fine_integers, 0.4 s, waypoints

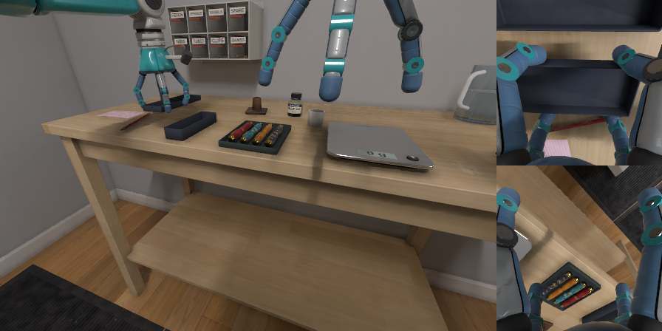R 418 29 154, 0 0 -100, 0 100 0, 126, tips 0 -73 123, 72 0 123, 0 72 123, -72 0 123. L 608 421 65, 5 -1 -100, -71 -70 -3, 82, tips 0 48 124, 48 0 124, 0 -47 124, -47 0 124. Head 20 28. Camera 163 31 176, 83 30 -47, 34 -94 0
41772,2945,15422,-1,-31403,-2,12610,0,-7254,12322,7236,0,12329,0,7236,12329,-7237,0,12328,60814,42146,6480,-28904,12036,-845,8197,0,4839,12362,4792,0,12351,0,-4698,12353,-4715,0,12351,3486,4892

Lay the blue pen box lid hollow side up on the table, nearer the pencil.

41772,2952,15268,-2,-31408,-1,12610,0,-7253,12323,7235,0,12329,0,7235,12329,-7235,0,12329,62219,45521,2780,-28851,12033,-854,6702,0,4578,12359,4251,0,12342,0,-4275,12342,-4279,0,12342,3461,4895
